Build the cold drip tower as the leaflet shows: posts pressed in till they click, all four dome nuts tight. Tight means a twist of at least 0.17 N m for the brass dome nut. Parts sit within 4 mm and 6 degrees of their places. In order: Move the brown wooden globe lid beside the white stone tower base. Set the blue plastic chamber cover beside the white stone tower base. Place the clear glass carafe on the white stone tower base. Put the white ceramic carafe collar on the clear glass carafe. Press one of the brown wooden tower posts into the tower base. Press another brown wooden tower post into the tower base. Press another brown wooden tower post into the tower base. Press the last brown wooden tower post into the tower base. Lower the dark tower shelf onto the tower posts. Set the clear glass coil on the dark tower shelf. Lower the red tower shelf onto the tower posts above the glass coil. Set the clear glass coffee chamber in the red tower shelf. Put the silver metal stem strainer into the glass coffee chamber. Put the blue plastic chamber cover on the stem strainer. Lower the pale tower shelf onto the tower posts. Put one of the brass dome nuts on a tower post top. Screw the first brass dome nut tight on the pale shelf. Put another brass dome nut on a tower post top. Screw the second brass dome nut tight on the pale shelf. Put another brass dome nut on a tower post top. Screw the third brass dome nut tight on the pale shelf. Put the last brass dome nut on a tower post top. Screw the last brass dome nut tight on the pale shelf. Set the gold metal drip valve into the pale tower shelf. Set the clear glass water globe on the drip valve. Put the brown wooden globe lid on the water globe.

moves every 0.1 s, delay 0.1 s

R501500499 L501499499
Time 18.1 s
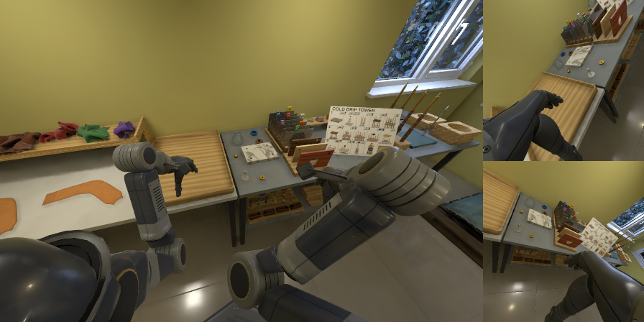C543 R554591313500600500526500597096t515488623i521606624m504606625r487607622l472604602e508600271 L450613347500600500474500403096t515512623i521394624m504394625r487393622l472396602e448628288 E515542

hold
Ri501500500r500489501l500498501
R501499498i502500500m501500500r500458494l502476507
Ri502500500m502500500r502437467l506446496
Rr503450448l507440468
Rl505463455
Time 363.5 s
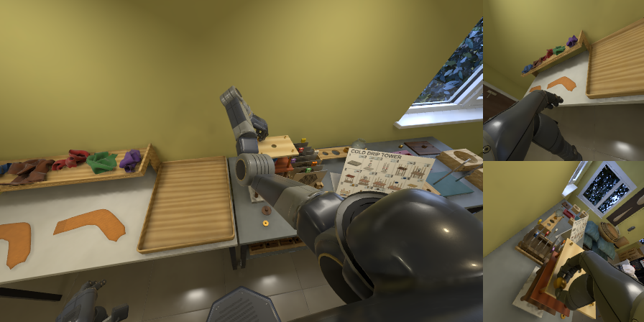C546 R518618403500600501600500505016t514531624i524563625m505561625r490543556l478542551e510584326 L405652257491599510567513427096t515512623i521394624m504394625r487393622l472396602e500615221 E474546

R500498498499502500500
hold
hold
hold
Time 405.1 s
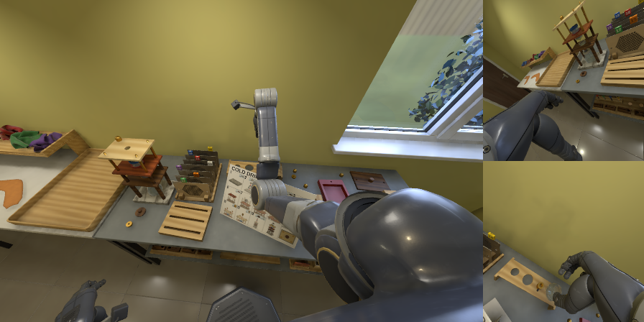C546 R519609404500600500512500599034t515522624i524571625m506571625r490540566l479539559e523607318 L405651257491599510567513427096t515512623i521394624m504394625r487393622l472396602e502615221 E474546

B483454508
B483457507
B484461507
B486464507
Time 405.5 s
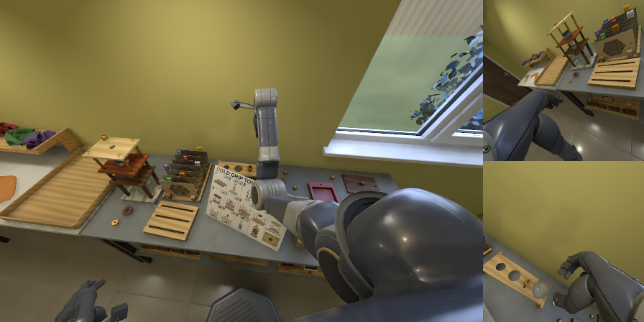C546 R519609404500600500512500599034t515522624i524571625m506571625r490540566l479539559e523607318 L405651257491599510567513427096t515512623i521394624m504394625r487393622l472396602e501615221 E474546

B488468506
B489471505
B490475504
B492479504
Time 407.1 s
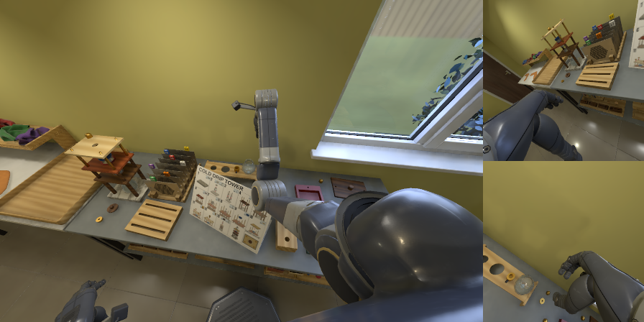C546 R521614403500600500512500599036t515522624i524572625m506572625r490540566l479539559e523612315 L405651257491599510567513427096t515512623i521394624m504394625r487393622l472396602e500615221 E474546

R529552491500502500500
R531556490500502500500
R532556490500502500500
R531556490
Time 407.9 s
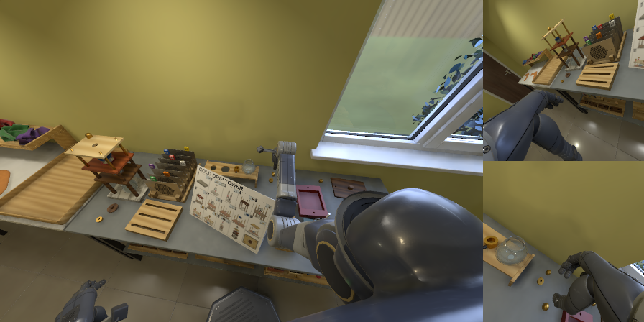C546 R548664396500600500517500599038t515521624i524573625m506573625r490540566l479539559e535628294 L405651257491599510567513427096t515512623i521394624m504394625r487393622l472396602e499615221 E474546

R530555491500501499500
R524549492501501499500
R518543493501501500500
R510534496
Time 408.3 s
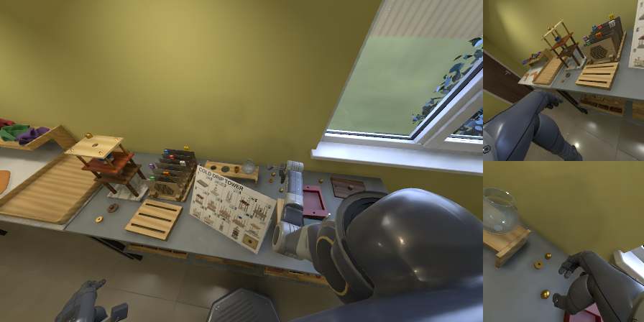C546 R560687393500600500519500598038t515521624i524573625m506573625r490540566l479539559e538630292 L405651257491599510567513427096t515512623i521394624m504394625r487393622l472396602e499615221 E474546

R503524498
R500512499
hold
hold
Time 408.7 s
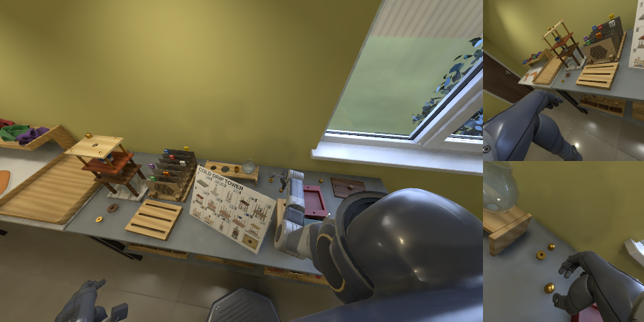C546 R562697392500600500519500598038t515521624i524573625m506573625r490540566l479539559e539629293 L405651257491599510567513427096t515512623i521394624m504394625r487393622l472396602e499615221 E474546

hold
R501503500
R501508501500501500500
R501514500
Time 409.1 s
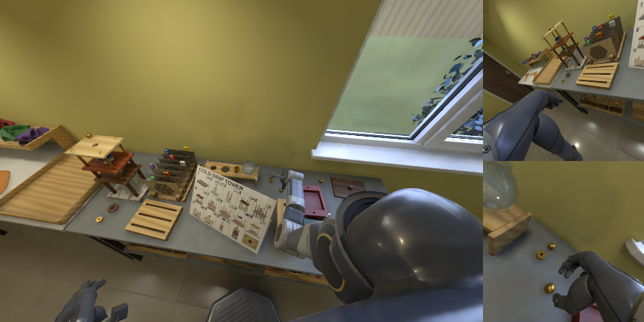C546 R562698393500600500520500598038t515521624i524573625m506573625r490540566l479539559e540629294 L405651257491599510567513427096t515512623i521394624m504394625r487393622l472396602e499615221 E474546

R501519499
R500519499
R499515499
R500511499
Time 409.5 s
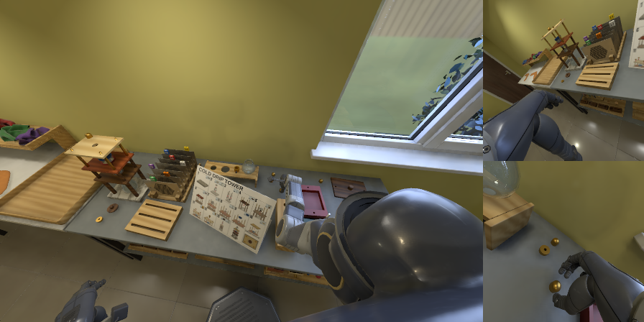C546 R562707393500600500520500598038t515521624i524573625m506573625r490540566l479539559e541628296 L405651257491599510567513427096t515512623i521394624m504394625r487393622l472396602e499615221 E474546

R500508499
R499505499
R499503499
R500501499
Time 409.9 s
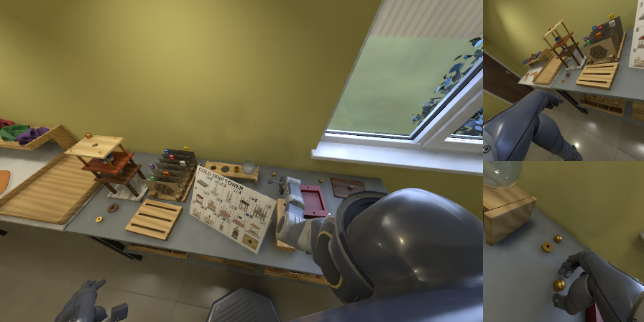C546 R562710393500600500520500598038t515521624i524573625m506573625r490540566l479539559e541627298 L405651257491599510567513427096t515512623i521394624m504394625r487393622l472396602e499615221 E474546

hold
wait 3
Rt500505500i500496500m500495500
hold
Rt500505500i500496500m500495500
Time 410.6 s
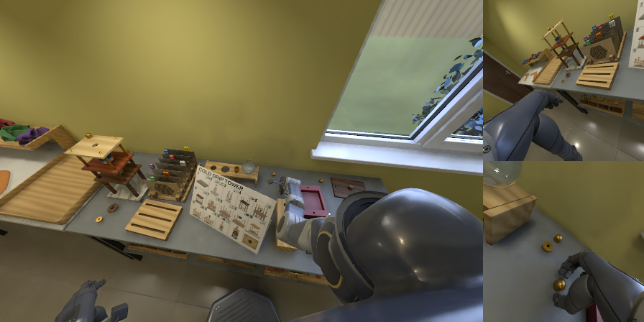C546 R562710393500600500520500598031t515524624i524570625m506569625r490540566l479539559e541627298 L405651257491599510567513427096t515512623i521394624m504394625r487393622l472396602e499615221 E474546

Rt500504500i500496500m500495500
Rt500504500i500496500m500495500
Rt500504500i500496500m500495500
Rt500504500i500496500m500495500
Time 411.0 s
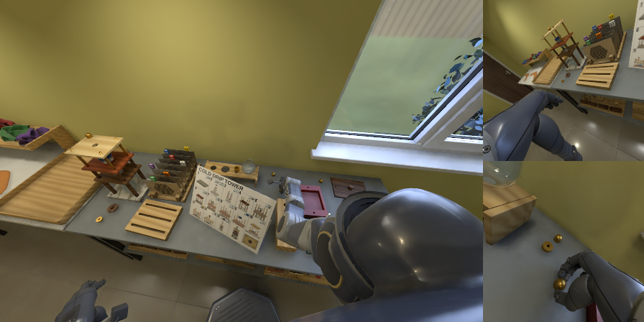C546 R562710393500600500520500598022t515528624i524566625m506564626r490540566l479539559e541627298 L405651257491599510567513427096t515512623i521394624m504394625r487393622l472396602e499615221 E474546

Rt500499500i500496500m500499500
Ri500496500m500500499
Rt500502499i499500500m500498499
Rt501510498i499499499m500495498r500500499
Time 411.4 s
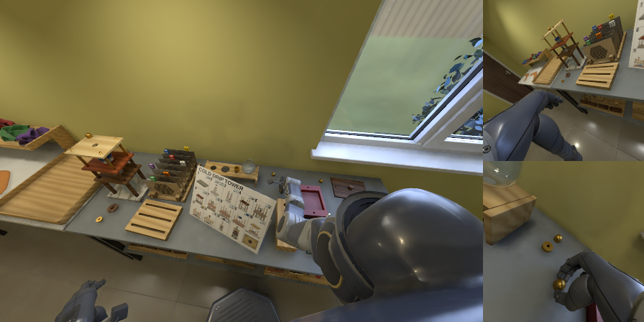C546 R562710393500600500520500598021t515527624i524563625m506563625r490540566l479539559e541627298 L405651257491599510567513427096t515512623i521394624m504394625r487393622l472396602e499615221 E474546

Rt502515497i499497499m500493498r500500497l501500497
Ri499495499
Rt501512497m499493498r500500497
Rt500511497i499494498m499492497r500500497l501500497
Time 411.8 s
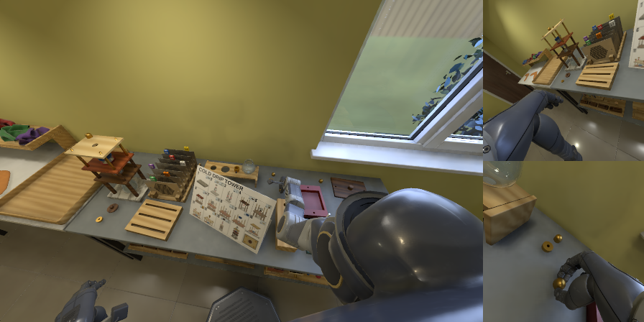C546 R562710393500600500520500598018t516530624i524564625m506562626r490540563l479539556e541627298 L405651257491599510567513427096t515512623i521394624m504394625r487393622l472396602e499615221 E474546

Rr500500497
Rt500512496r500500497l500500498
Rt500513496r500500497l500500498
R501498499l500501498
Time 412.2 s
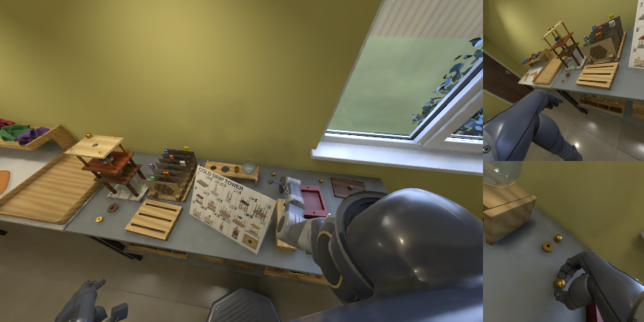C546 R562710393500600500520500598017t515530624i524563625m506562625r491540559l479539554e541627298 L405651257491599510567513427096t515512623i521394624m504394625r487393622l472396602e499615221 E474546

Ri499494498r500501498
R500496499t500514496l500501499
R498483499m500492497r499501499l500501499
R495468499500499500500r499501499
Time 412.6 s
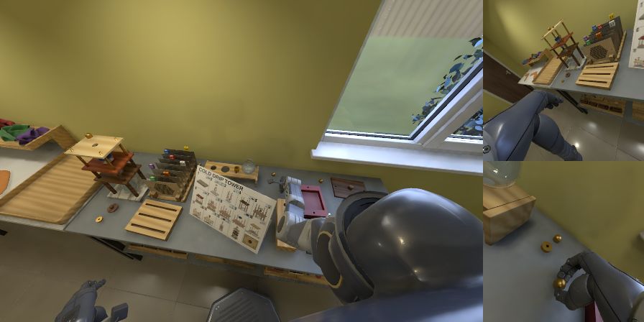C546 R562707393500600500520500598017t515530624i524563625m506562625r490541557l479540552e541628296 L405651257491599510567513427096t515512623i521394624m504394625r487393622l472396602e499615221 E474546

R486455498500497500500t500515496l500501499
R476448497500494500500t500516495i499493498m500491496r500502499
R470444497500492500500
R468443498500492500500l500501500
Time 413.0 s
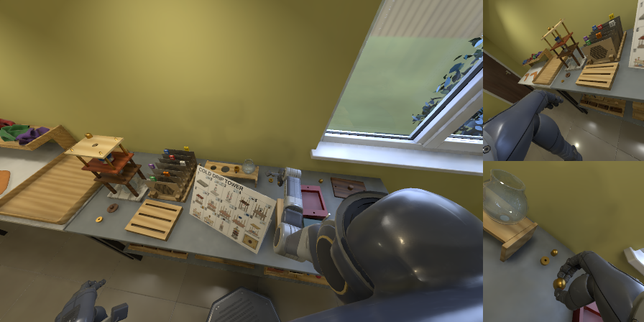C546 R553685392500600501512499599017t515530624i524563625m506561625r490542556l478541551e537631290 L405651257491599510567513427096t515512623i521394624m504394625r487393622l472396602e499615221 E474546

R467444498499492500500
R467444498499491500500
R469445498500491500500
R471449498500492500500
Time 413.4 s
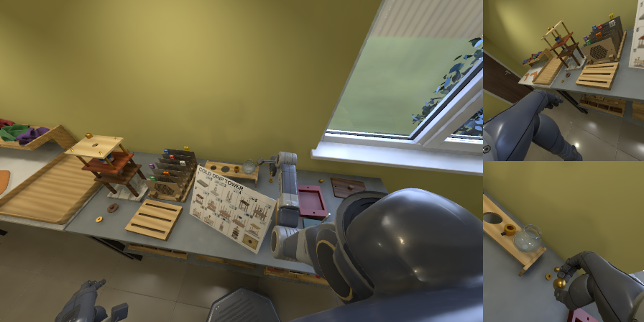C546 R539661392501600501500499600017t515530624i524563625m506561625r490543556l478542551e535630290 L405651257491599510567513427096t515512623i521394624m504394625r487393622l472396602e499615221 E474546

R474456498499494500500
R480465499499495501500
R489480499
R497493499500499500500
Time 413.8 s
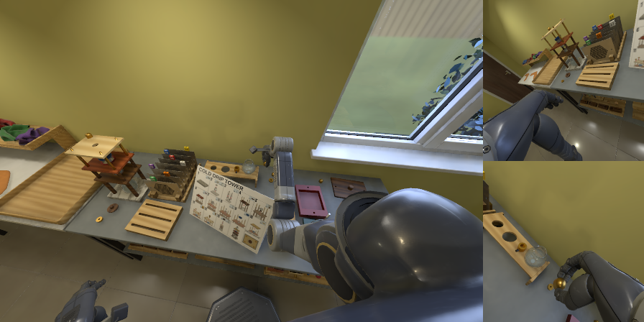C546 R531647391500600500492500600017t515530624i524563625m506561625r490543556l478542551e533628295 L405651257491599510567513427096t515512623i521394624m504394625r487393622l472396602e500615221 E474546

hold
R500499499
hold
B502504500
B507510500
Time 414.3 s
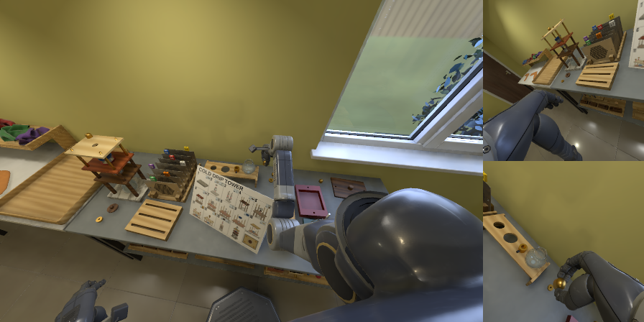C546 R531646391500600500492500600017t515530624i524563625m506561625r490543556l478542551e532628295 L405651257491599510567513427096t515512623i521394624m504394625r487393622l472396602e499615221 E474546

B512517500
B516523500
B520530500
B523536500
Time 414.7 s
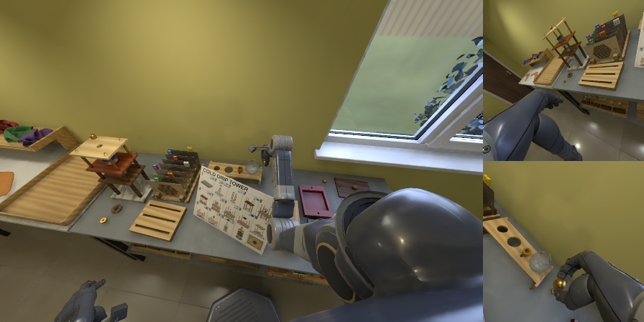C546 R530646391500600500492500600017t515530624i524563625m506561625r490543556l478542551e529628296 L404651257491599510567513427096t515512623i521394624m504394625r487393622l472396602e496615221 E474546

B527541500
B530546500
B533550500
B535553500
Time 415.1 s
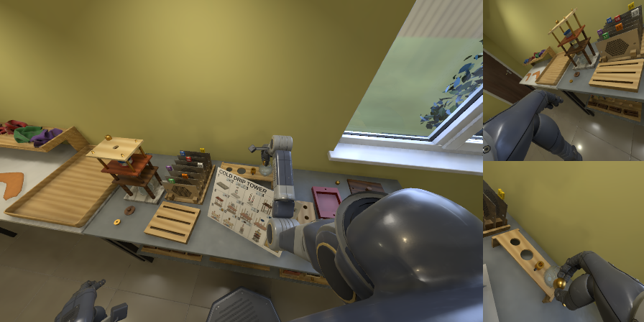C546 R530646391500600500492500600017t515530624i524563625m506561625r490543556l478542551e528628296 L404651257491599510567513427096t515512623i521394624m504394625r487393622l472396602e495615221 E474546

B537555500
B537556500
B538557500
B538557500
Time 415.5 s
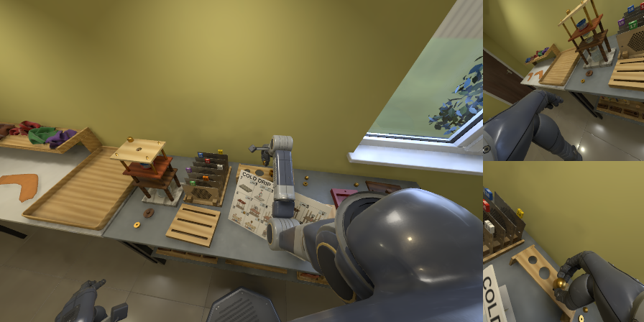C546 R531646391500600500492500600017t515530624i524563625m506561625r490543556l478542551e529627296 L405651257491599510567513427096t515512623i521394624m504394625r487393622l472396602e496615221 E474546

B537556500
B536554500
B534552500
B531548500
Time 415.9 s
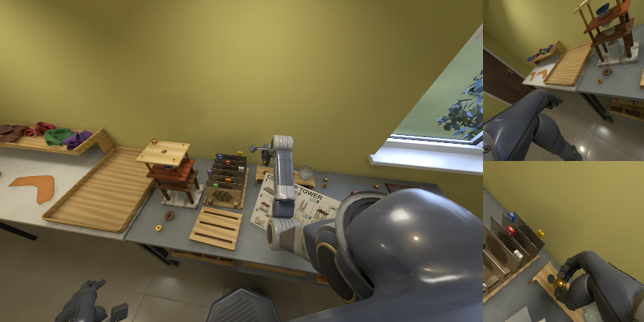C546 R531646391500600500492500600017t515530624i524563625m506561625r490543556l478542551e530628296 L405651257492599510567513427096t515512623i521394624m504394625r487393622l472396602e497615221 E474546

B529543500
B526538500
B522533500
Rt499516495 B518527500
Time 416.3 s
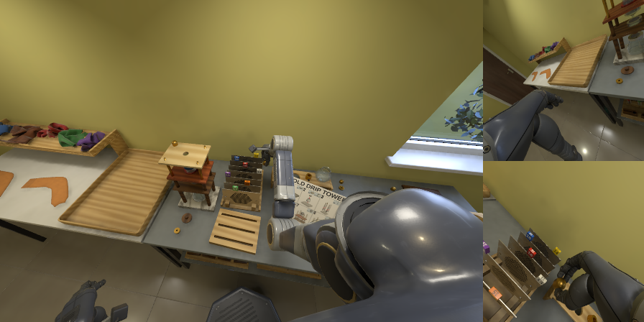C546 R531646391500600500492500600017t515530624i524563625m506561625r490543556l478542551e532628295 L405652257492599510567513427096t515512623i521394624m504394625r487393622l472396602e499615221 E474546

B513521500
B509514500
B505507500
hold
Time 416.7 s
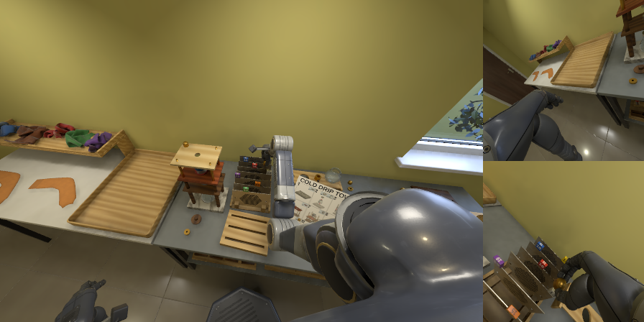C546 R531646391500600500492500600017t514530624i524563625m506562625r490543556l478542551e534628295 L405652257492599510567513427096t515512623i521394624m504394625r487393622l472396602e501615221 E474546

hold
hold
hold
hold
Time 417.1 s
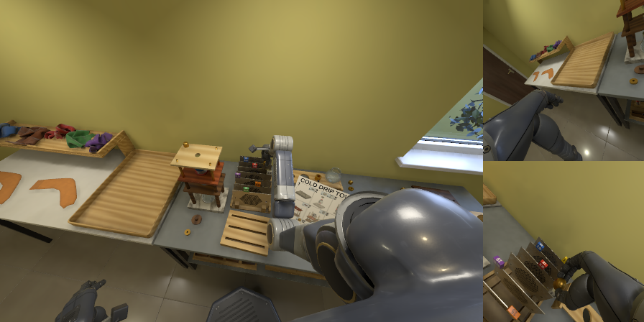C546 R531646391500600500492500600017t514530624i524563625m506562625r490543556l478542551e532628295 L405651257491599510567513427096t515512623i521394624m504394625r487393622l472396602e499615221 E474546

hold
hold
hold
R498497499500499500500
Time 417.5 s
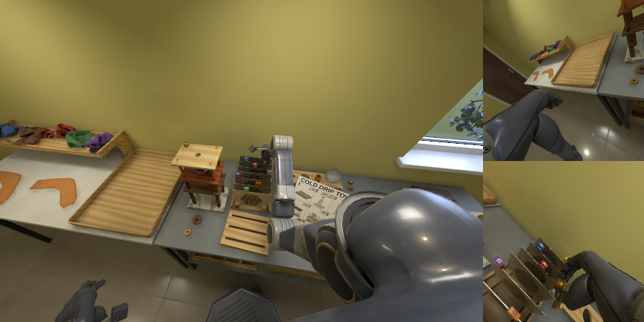C546 R531646391500600500492500600017t514530624i524563625m506562625r490543556l478542551e533628295 L405651257491599510567513427096t515512623i521394624m504394625r487393622l472396602e500615221 E474546

R486489498500492500500
R472478497500484500500
R462470497500478500500
R455466497500475500500t501516495i499494498m499490495
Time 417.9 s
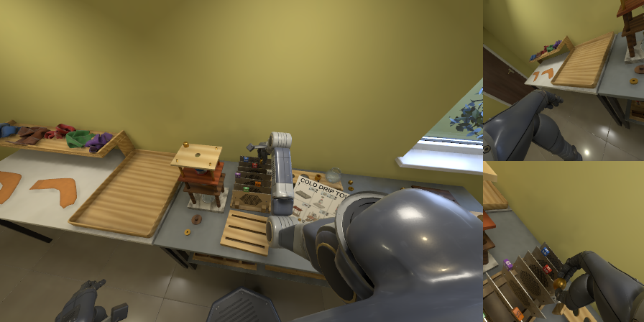C546 R522640391500600500476500597017t514530624i524563625m506562625r490543556l478542551e531625300 L405651257491599510567513427096t515512623i521394624m504394625r487393622l472396602e499615221 E474546

R453464496500473500500
R454463496500473500500
R454463496500473501500
R453464496500473501500
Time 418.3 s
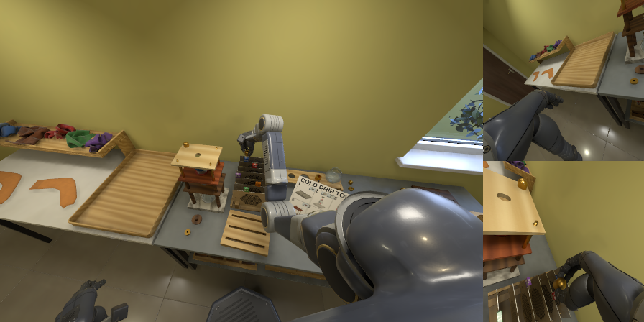C546 R502624390501600500439500579017t514530624i524562625m505561625r490543556l478542551e527616311 L405651257491599510567513427096t515512623i521394624m504394625r487393622l472396602e500615221 E474546

R454464496500473500500
R454464496500474500500
R456469496500477501500
R462478497500481501500
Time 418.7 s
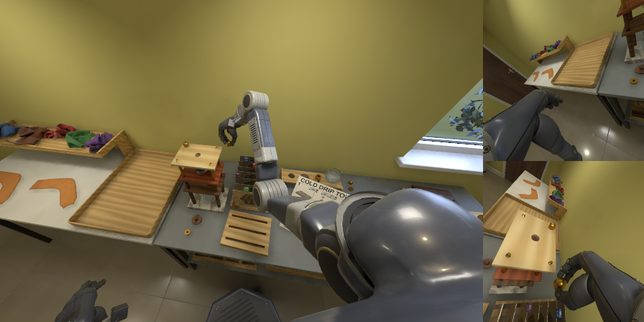C546 R481609388501600500412500548017t514530624i524562625m505561625r490543556l478542551e520602321 L405651257491599510567513427096t515512623i521394624m504394625r487393622l472396602e500615221 E474546

R476496497500489501500
R490511498
R497511498
R500503499
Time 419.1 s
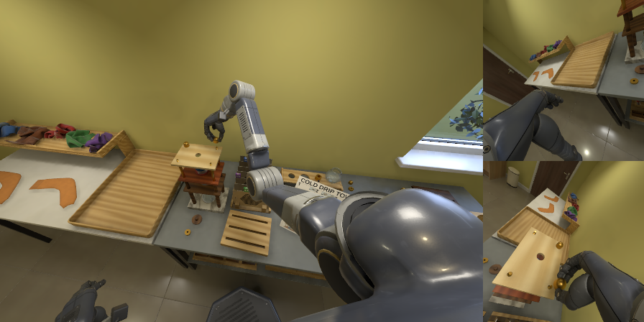C546 R472609388500600500406500535017t514530624i524562625m505561625r490543556l478542551e518600322 L405651257491599510567513427096t515512623i521394624m504394625r487393622l472396602e500615221 E474546

hold
hold
hold
hold
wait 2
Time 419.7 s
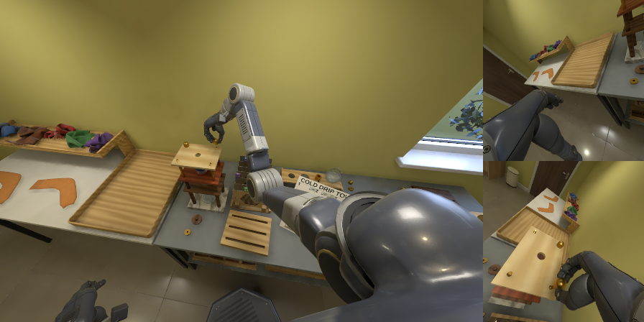C546 R472609388500600500407500536017t514530624i524562625m505561625r490543556l478542551e518600322 L405651257491599510567513427096t515512623i521394624m504394625r487393622l472396602e500615221 E474546

hold
R500504497
R500508497501500499500
R499509498
R500507498
